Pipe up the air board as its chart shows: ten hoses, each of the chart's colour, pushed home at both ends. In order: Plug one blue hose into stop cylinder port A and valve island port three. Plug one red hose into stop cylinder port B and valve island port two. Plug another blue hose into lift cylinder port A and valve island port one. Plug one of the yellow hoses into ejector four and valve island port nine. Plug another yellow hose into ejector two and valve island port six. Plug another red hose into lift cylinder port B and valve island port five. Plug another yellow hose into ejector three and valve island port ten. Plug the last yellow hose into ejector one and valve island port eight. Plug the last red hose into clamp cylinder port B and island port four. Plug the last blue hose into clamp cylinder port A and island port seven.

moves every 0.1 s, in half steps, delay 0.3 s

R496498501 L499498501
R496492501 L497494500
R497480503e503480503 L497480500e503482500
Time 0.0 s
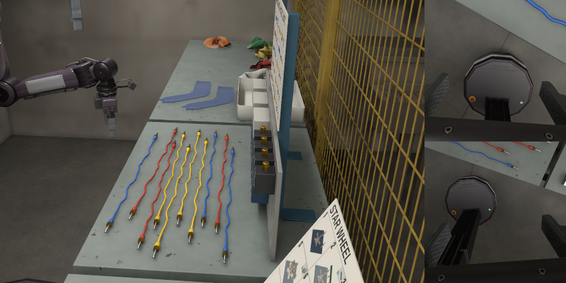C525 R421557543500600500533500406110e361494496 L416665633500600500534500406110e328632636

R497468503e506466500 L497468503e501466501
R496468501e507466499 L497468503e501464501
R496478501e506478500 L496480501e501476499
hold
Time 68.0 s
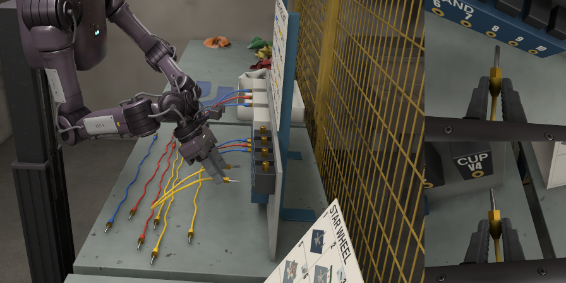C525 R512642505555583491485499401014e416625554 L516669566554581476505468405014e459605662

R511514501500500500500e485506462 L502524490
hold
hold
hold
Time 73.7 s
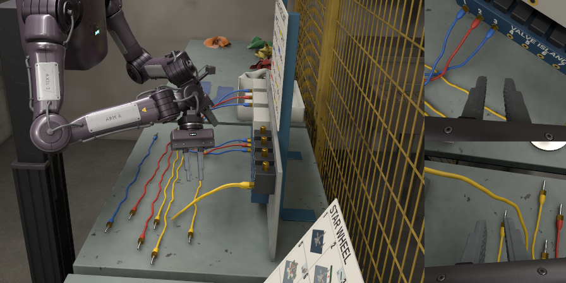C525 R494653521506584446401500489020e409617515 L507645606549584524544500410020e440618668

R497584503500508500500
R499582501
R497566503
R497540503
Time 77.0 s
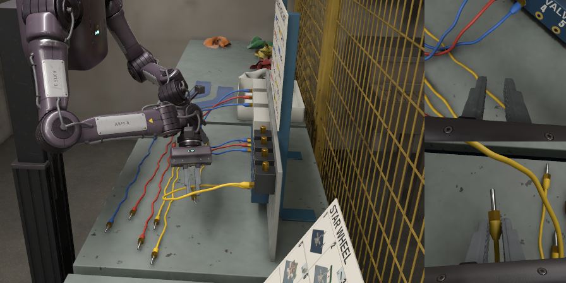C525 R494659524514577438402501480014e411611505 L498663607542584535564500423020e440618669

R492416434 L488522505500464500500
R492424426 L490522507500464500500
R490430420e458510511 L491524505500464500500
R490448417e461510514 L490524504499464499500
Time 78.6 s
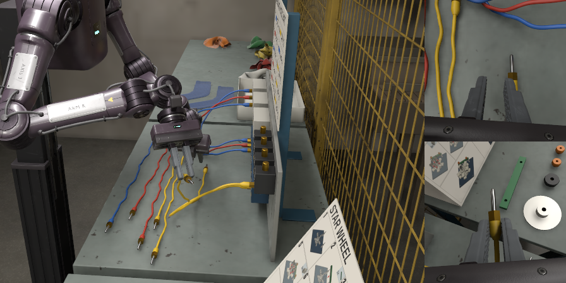C525 R491631487525571434407500464014e391605499 L493681609511584553598499480020e439618655

L529522496
L516526499500498500500
R496498501 L503528506
L500524508
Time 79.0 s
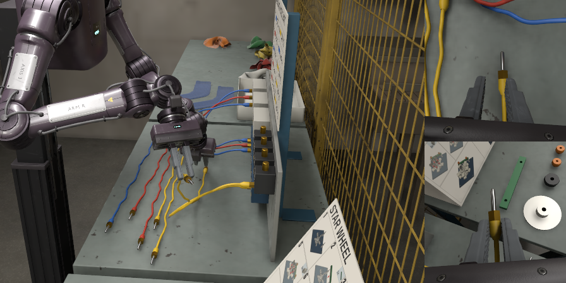C525 R491631487525571434407500464014e391605499 L499685608510584554598500481023e443615650

L498518507
L498510504
hold
L497502503499500499477
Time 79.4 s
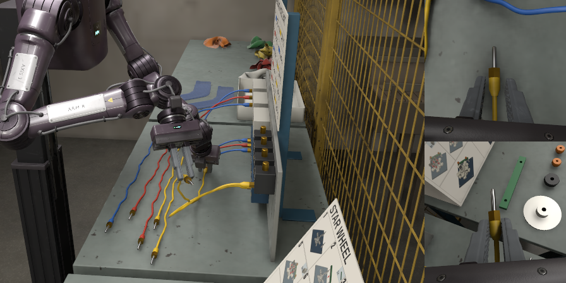C525 R491631487525571434407500464014e390605499 L500691608510584554598500482023e444614648

hold
hold
hold
L500502503
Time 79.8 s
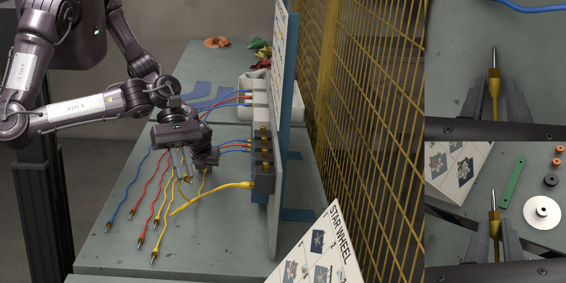C525 R491631487525571434407500464014e391605499 L500691608510584554598500482023e444614648

hold
R496500517 L499486501500502500500
R494504538500498500500 L499458499500506500500
R493506555500492500500 L500440497499514499500
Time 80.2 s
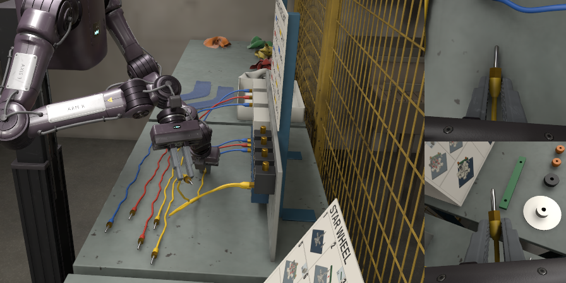C525 R491631487525571434407500464014e391605499 L500691608510584554598500482014e444614648

R493506561503480503500 L500438497499526499500
R493508561504472504500 L500440497500534500500
R494510562504472504500 L502442496500536500500
R494510562504470504500 L503444494500536500500
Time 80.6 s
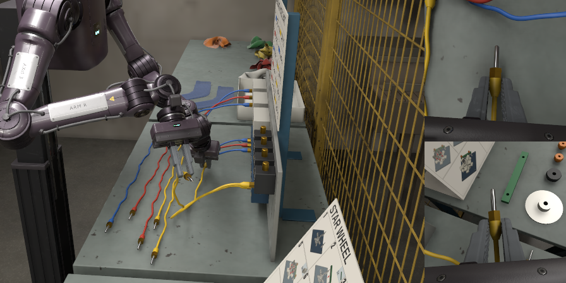C525 R490632495528571436409499459014e390604498 L500682607515584552596499474014e443616654

R496510561504470504500 L503446494500534500500e498504518
R496512561503472506500 L502444496500534500500e494504517
R496510563503472506500 L500444494500536500500
R497510562504470504500 L503444492499536499500
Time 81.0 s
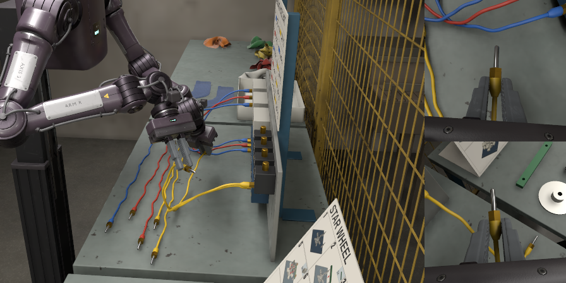C525 R489635508539574446420498440014e387604499 L501669606529584546585499448014e443617661

R500512562504470504500 L508446490499536499500
R507512561504472504500 L516458485500536500500
R517512560504472504500 L532478476500536500500
R526514555504470504500 L542500472500534500500
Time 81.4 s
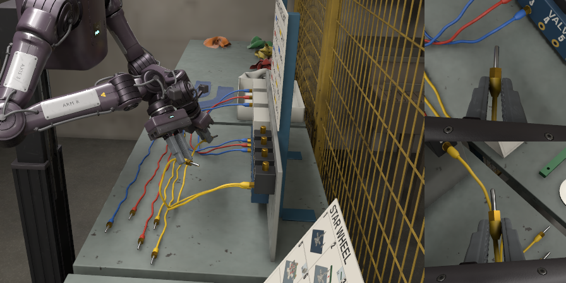C525 R489638522547577457436496423014e386605500 L502657604541584535567498426014e442617665

R533514551504470504500 L544518474499534499500
R539512546506472503500 L539530478497536500500
R543510539503472503500 L533536483497538500500
R548508529503470503500 L525542486497538500500
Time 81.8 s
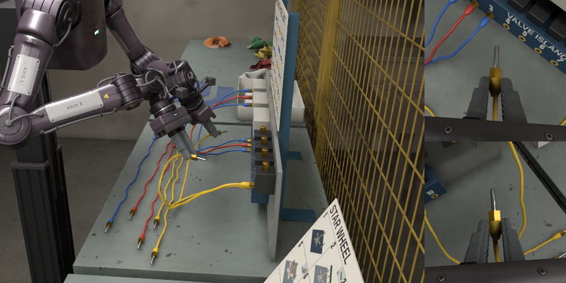C525 R494641534552580470455497411014e389612507 L510654598549584523545498411014e447614666

R550508522504470504500 L517548490497536500500
R550508517504472504500e549536590 L513552494497536500500e537464529
R553506511503474503500e562524574 L513552494499536499500
R549506507503480503500e557514554 L513550496499528499500
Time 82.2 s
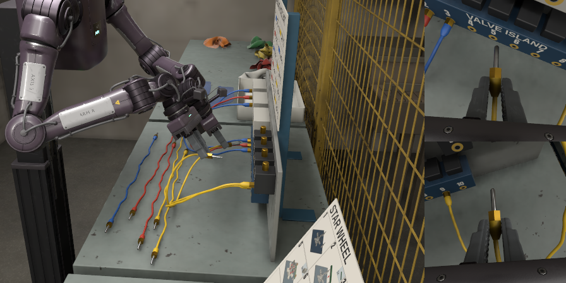C525 R504643542555582485476498403014e394622526 L517663594554584507518497402014e454609671

R541504503 L511548498499514501500
R527500500500498500500 L507534499499504501500
hold
L496500501
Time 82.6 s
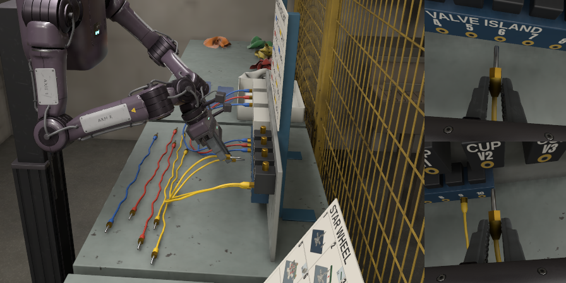C525 R516645544554584497493500400014e405625537 L521675593554584494495497400014e460603674

L497498503
hold
hold
R511498503 L510498502500504497500
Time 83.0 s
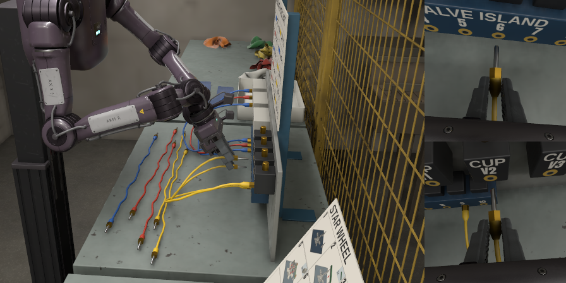C525 R519646544554584497494500400014e406625537 L521678592554584494494496400014e460603674

R521496502 L520496501500508497500
R521496500 L520498501
R517496501 L518498499
R511496501 L527494500
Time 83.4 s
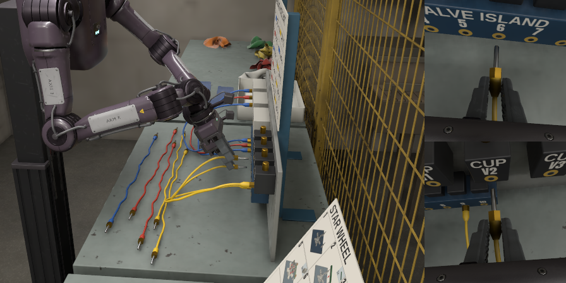C525 R520646544554584497494500400014e409624536 L523678592555583493492497400014e461602674

R508498500 L538492500
R507498502 L545492499
R510498502 L548492499
R520496501 L541492501
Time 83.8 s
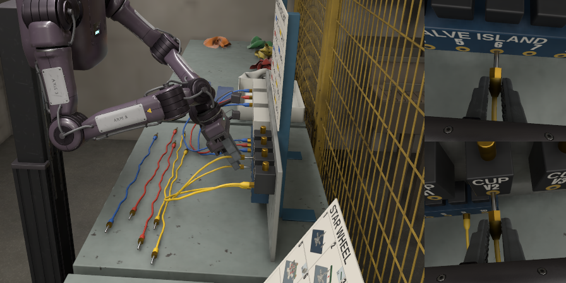C525 R524645544554584497494500400014e412624536 L528678592554584492490497401014e462601671

R531494499
R543494499 L521492502
R545494499 L517492504
R543494499 L518492502
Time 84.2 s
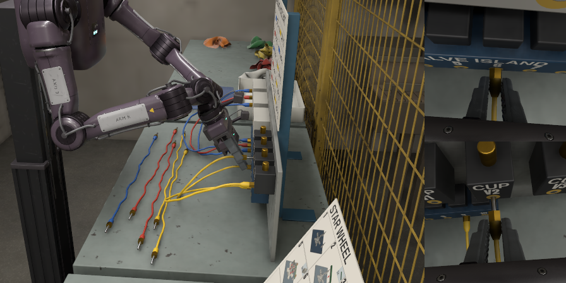C525 R526645543553585497494500400014e416623536 L532678592552585492490497401014e463601667

R523492498 L520492501
R517492498 L515492502e508490503
R511492501 L510492502
R510492502
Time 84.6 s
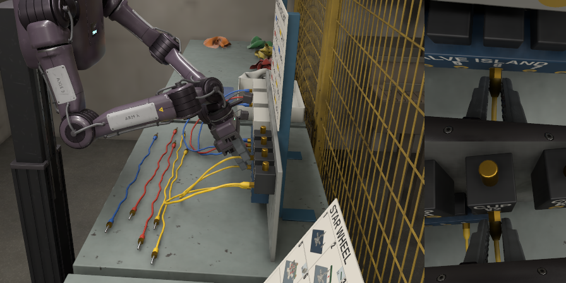C525 R530645543551586496494500400014e420622537 L532678592553585492490497401014e463601667

hold
R511492501
hold
R511492501500500494510 L511492503499498496510
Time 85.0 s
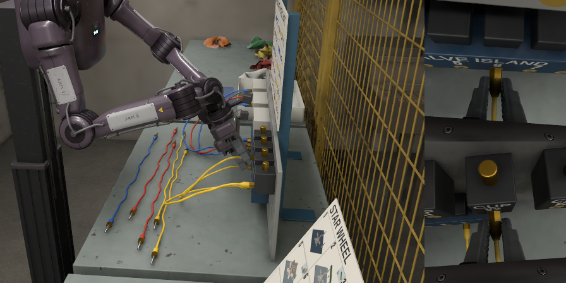C525 R530645543552586497494500400014e419623537 L532678592553585492490497401014e463600668

R511492501500500494506 L511492503499498496507
hold
hold
R504498502499500496500
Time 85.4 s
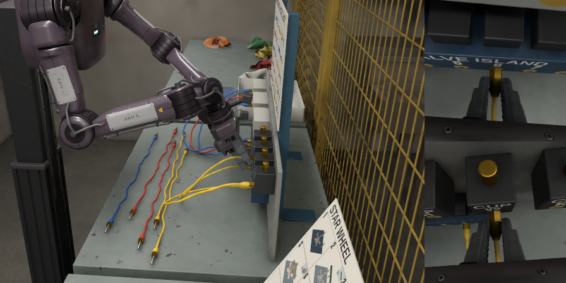C525 R530645543552585497494500400014e419623537 L532678592553585492490497401014e463600668

hold
R493492501 L490494501
R484468503500502500500 L471474504500498497500
R474444504500506500500 L454454509500492500500
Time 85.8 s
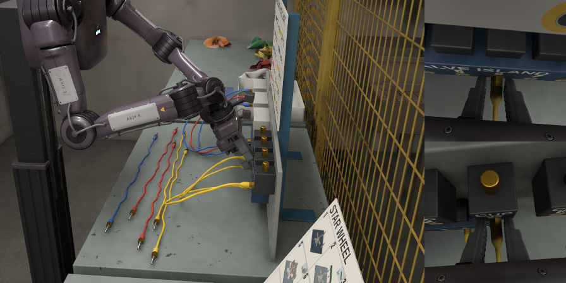C525 R532645543554584497494500400020e419623535 L535677592554584492491496400021e464600669

R467430503499518499500 L444446516500480500500
R465430500500532500500 L441444518500468500500
R454450491500536500500 L440444520501462501500
R444476480500536500500 L438448524501462501500
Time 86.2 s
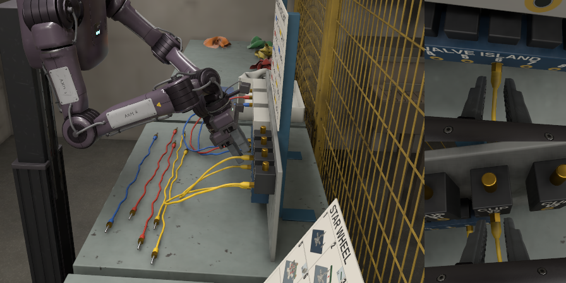C525 R527634543554584493487500401020e418624542 L526669593555583496498496400021e460602674

R436504471499536501500 L436452528501462501500
R432524470499536501500 L435454532503462500500
R432536470500536500500 L434460541503462500500
R433540471500536500500e450486442 L434466546501462501500e442532490
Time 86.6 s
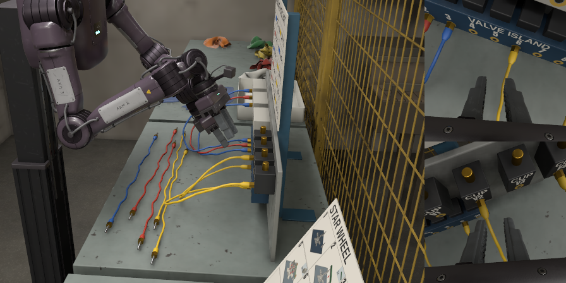C525 R516628539550584478460500408020e412624537 L513657598553584511526496404021e448613672

R436542471500536500500 L435474554501462501500e445526499
R436542471500536500500 L436484561501462501500e451520512
R436542471500536500500 L442496567503462500500e455514522
R436542474500536500500 L444508570503462500500e466506537
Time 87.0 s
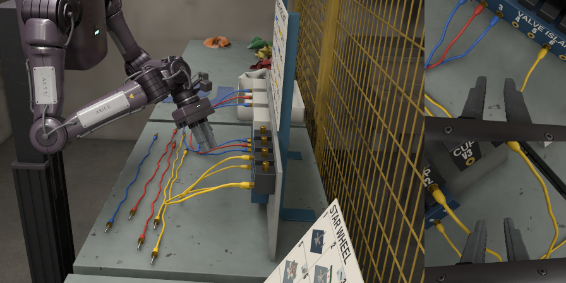C525 R501637532542584465436500423020e400621523 L498650608547584526552497415021e435620671

R435544473501536501500 L451518574501462501500e486492562
R436544471501536501500 L457526574501464501500e510476580
R436544474499536501500 L461530573500464500500e524464580
R436544474499536501500 L464536573500462500500e505474563
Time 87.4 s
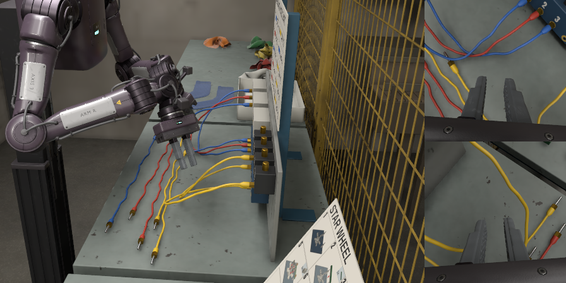C525 R487647525531584455417500444020e391615513 L486651623537584539574498433021e427621680

R438546473500536500500 L466538569501462501500e481488542
R436546474500536500500 L461542565501464501500
R436548474500536500500 L464544562500464500500
R442552477500536500500 L466550558500464500500
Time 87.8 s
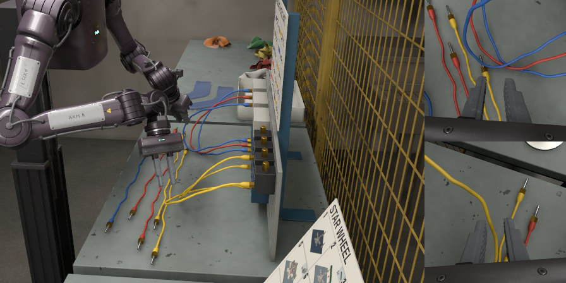C525 R473658519517584448405500469020e384610507 L478659639524584548590499457021e428616695

R460560485500536500500 L469558552501464501500
R479566495500532500500 L475562541501466501500
R492560500500520500500 L485558528500478500500
R496548501 L492546512500492500500
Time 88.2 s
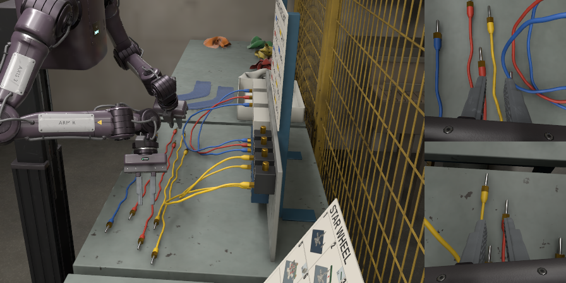C525 R461670514502584446400500497020e381608505 L471670651509584554599500483021e421615700

R497526500 L496526504500498500500
R497506500500500500500
hold
hold
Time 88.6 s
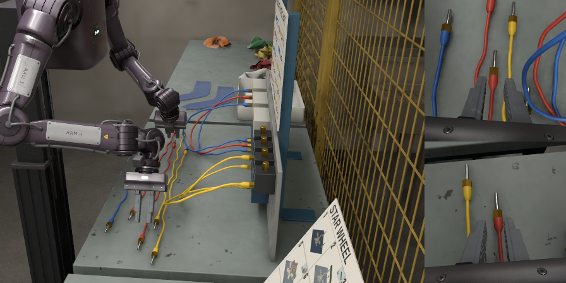C525 R461681513496584446400500506020e384609506 L469681655503584555600500494021e418616699

R496532496 L500518508500500500496
R492562488 L499536514
R494550487 L498538513
R497526494 L497534508
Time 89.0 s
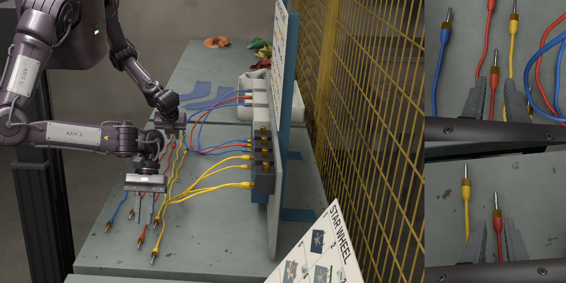C525 R460684513496584446400500506020e385609505 L469682656503584555600500494021e418616698

R497510500 L497528506
L497520506
L500510503
hold
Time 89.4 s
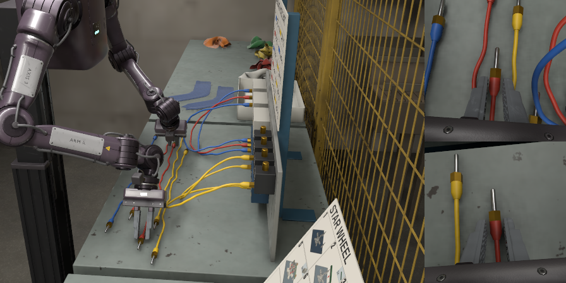C525 R460691511496584445400500507020e387609504 L469690658503584555600500494017e417617698

R497504503500500500480 L499502501499500499483
hold
hold
hold
